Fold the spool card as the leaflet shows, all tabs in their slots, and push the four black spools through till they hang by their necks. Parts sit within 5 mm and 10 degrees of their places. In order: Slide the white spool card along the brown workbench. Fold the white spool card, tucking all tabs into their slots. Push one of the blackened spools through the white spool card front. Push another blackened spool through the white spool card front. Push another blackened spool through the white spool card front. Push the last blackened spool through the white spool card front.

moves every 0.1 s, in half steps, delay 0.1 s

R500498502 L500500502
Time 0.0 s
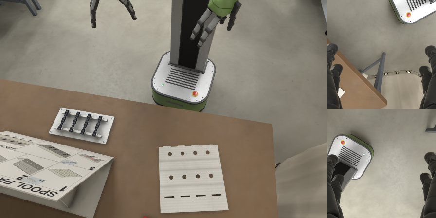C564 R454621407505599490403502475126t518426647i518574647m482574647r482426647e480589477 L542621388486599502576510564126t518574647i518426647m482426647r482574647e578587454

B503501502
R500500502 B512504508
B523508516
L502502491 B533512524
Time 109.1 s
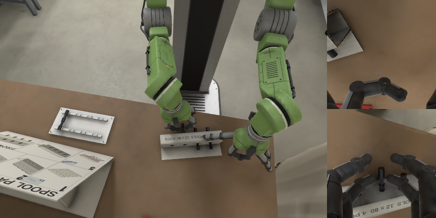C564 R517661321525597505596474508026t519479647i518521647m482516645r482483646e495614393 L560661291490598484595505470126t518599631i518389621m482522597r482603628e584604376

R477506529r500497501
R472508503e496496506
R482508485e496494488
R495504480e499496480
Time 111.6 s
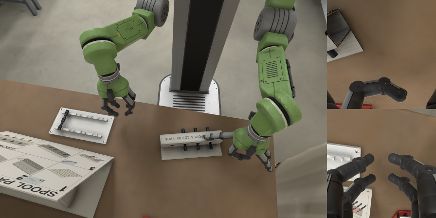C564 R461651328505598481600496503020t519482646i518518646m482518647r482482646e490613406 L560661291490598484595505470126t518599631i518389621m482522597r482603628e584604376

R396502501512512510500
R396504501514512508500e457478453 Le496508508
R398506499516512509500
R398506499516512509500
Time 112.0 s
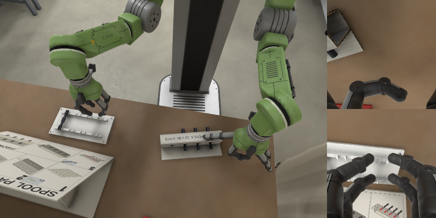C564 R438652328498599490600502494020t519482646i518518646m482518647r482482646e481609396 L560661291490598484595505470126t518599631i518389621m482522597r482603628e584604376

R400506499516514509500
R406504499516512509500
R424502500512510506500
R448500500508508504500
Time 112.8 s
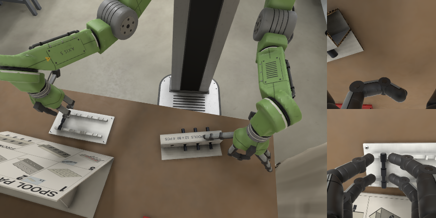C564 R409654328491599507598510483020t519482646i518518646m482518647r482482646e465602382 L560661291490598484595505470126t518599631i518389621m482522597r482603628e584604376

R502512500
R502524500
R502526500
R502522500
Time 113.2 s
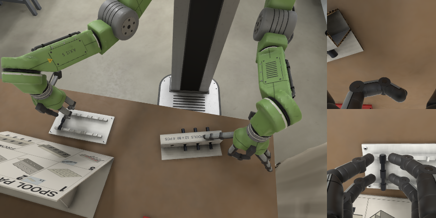C564 R409656328491599507598510483020t519482646i518518646m482518647r482482646e465603382 L560661291490598484595505470126t518599631i518389621m482522597r482603628e584604376

R502520502
R502516502
R502510502
hold
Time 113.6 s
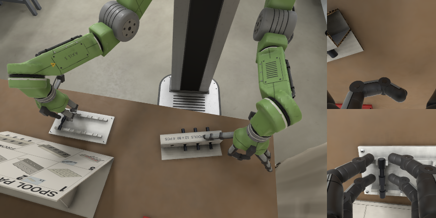C564 R409662328491599507598510483020t519482646i518518646m482518647r482482646e466605382 L560661291490598484595505470126t518599631i518389621m482522597r482603628e584604376

hold
R502498500m500492500r500510500
Rm500483495r500516495
Rm500483494r500517494
Rm500482491r500518491
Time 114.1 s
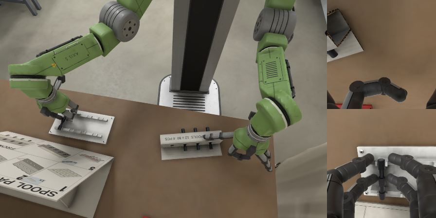C564 R409662328491599507598510483020t519482646i518518646m482515647r482486646e466605382 L560661291490598484595505470126t518599631i518389621m482522597r482603628e584604376

Rm500482491r500518491
hold
hold
hold
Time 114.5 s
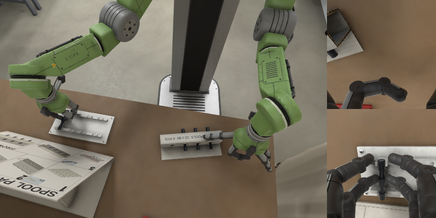C564 R409662328491599507598510483020t519482646i518518646m482511646r482489645e466605382 L560661291490598484595505470126t518599631i518389621m482522597r482603628e584604376

hold
R502476500
R508456500500498500500
R534456501496496498500
R566468502490492496500
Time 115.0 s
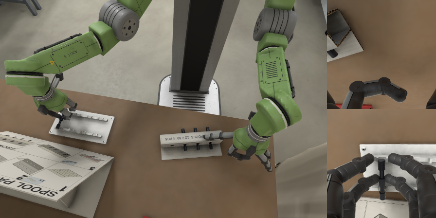C564 R409659328490599506598510483020t519482646i518518646m482512646r482489645e466604382 L560661291490598485595505470126t518599631i518389621m482522597r482603628e584604376

R588482501486490496500
R598492501486488494500
R602498501486488492500
R604500501484488491500
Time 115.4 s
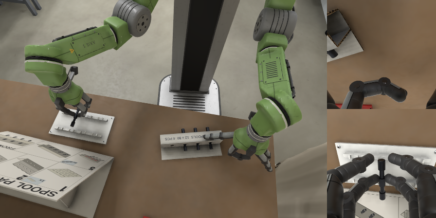C564 R427653328493600496599506490020t519482646i518518646m482512646r482489645e476607391 L560661291490598485595505470126t518599631i518389621m482522597r482603628e584604376

R604500501484488491500
R602500501486488492500
R602502501488488490500
R602504501492488490500
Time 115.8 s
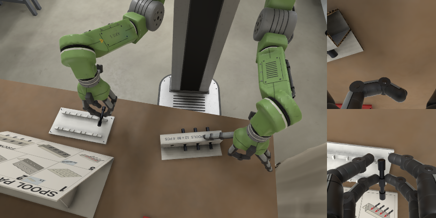C564 R450653328499599485600501498020t519482646i518518646m482512646r482489645e487612402 L560661291490598485595505470126t518599631i518389621m482522597r482603628e584604376

R602506503496490488500
R602508505498492488500
R602512505504492486500
R600516507511492484500
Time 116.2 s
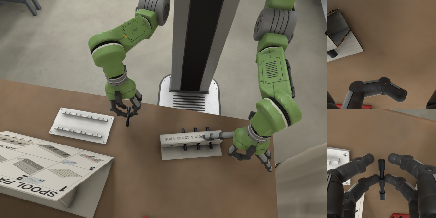C564 R469654328507598482600494505020t519482646i518518646m482512646r482489645e492614410 L560661291490598485595505470126t518599631i518389621m482522597r482603628e584604376

R598520509517494485500
R596522509522496485500
R590524505522498485500
R576522496521498485500
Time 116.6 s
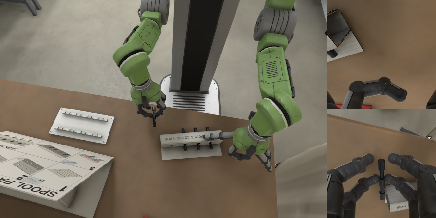C564 R494658330518598494598482509020t519482646i518518646m482512646r482489645e492614408 L560661291490598485595505470126t518599631i518389621m482522597r482603628e584604376

R549516482512498490500
R523510473
R507504480500500498500
R502500494500500498500
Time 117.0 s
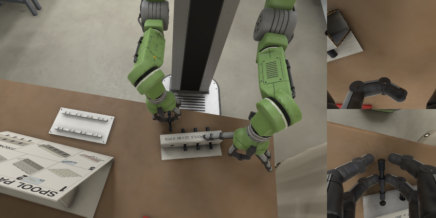C564 R505662327524597504597475508020t519482646i518518646m482512646r482489645e493615401 L560661291490598485595505470126t518599631i518389621m482522597r482603628e584604376

hold
hold
R498498490
R499498478502498498500
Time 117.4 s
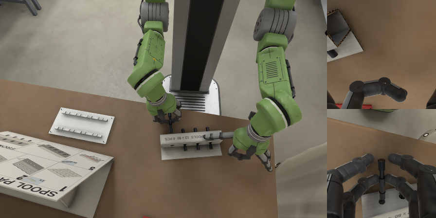C564 R506662326525597504596475508020t519482646i518518646m482512646r482489645e493615400 L560661291490598484595505470126t518599631i518389621m482522597r482603628e584604376

R501498470
R503498468
R503498470
R503498474
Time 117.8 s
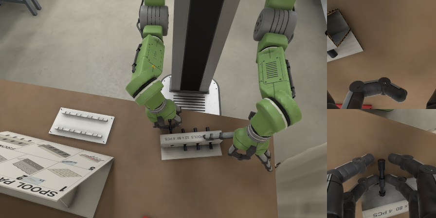C564 R506662320526596506596474508020t519482646i518518646m482512646r482489645e492614393 L560661291490598485595505470126t518599631i518389621m482522597r482603628e584604376

R503498478
R503498482
R502500490
hold
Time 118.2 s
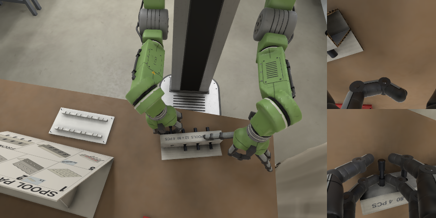C564 R506662315526596506596474508020t519482646i518518646m482512646r482489645e492613388 L560661291490598484595505470126t518599631i518389621m482522597r482603628e584604376

Re502490498
hold
hold
Rm500487494r500513494
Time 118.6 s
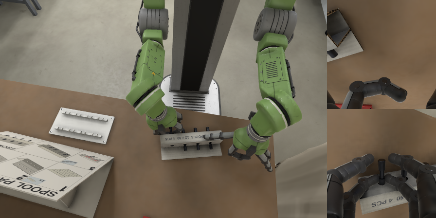C564 R506662315526596505596474508020t519482646i518518646m482511646r482489645e492612388 L560661291490598484595505470126t518599631i518389621m482522597r482603628e584604376

Rm500495498r500505498
Rm500501500r500499500
Rt500498500i500502500m500501500r500499500
Rt500497500i500503500m500502500r500498500
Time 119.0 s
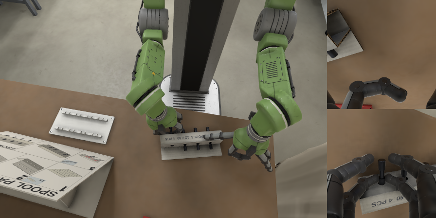C564 R506662315526596505596474508020t519482646i518518646m482513646r482488645e492612388 L560661291490598484595505470126t518599631i518389621m482522597r482603628e584604376

Rt500496500i500504500m500502500r500498500
Rt500499500i500502500
Rr500498500
R500500504
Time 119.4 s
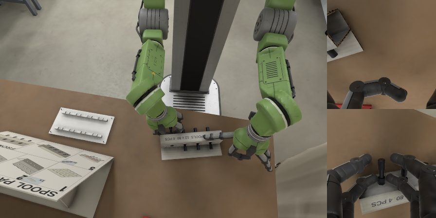C564 R506662315526596505596474508027t519478647i518521647m482515646r482486646e492612388 L560661291490598484595505470126t518599631i518389621m482522597r482603628e584604376

R497500522
R495500540m500503500r500497500
R492500550m500505500r500496500
R488500548r500496501
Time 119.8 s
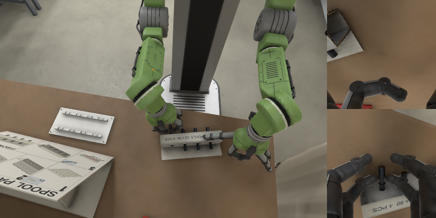C564 R506662319526596505596474508026t519479646i518521647m482516646r482484646e492613392 L560661291490598485595505470126t518599631i518389621m482522597r482603628e584604376

R477506527r500497501
R470508503m500502501r500498501
R480506487
R497502480r500499500
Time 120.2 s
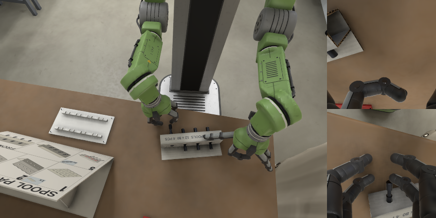C564 R501663325526596505596474508026t519479646i518521647m482520646r482480646e492614398 L560661291490598484595504470126t518599631i518389621m482522597r482603628e584604376

R503500478
R503498480500500502500
R502498488
hold
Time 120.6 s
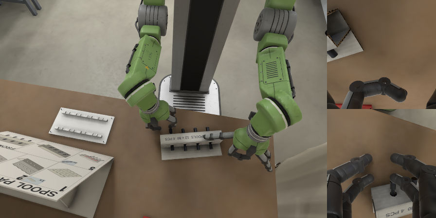C564 R501663321526596505596474508026t519479646i518521647m482521647r482479647e491613393 L560661291490598485595505470126t518599631i518389621m482522597r482603628e584604376

hold
R497490516t500497500i500502500m500503500r500497500 L502504504
R497476532t500493500i500507500m500507500r500493500 L500496506
R495454536496502502500r500493500 L496488506i500517515
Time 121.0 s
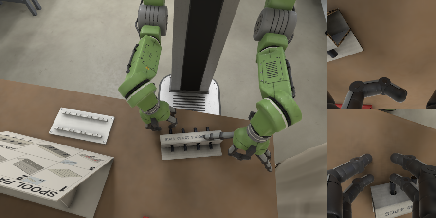C564 R501662321525597505596474509027t519479647i518522647m482521647r482479647e491613394 L560661291491598485595505470126t518599631i518390622m482522597r482603628e584604376

R491438534490502504500 L494482506i500516514
R487434534480502507500 L494478506i500515512
R483438533474504511500 L498474506i500512509
R479444531474506513500 L510466510i500505504
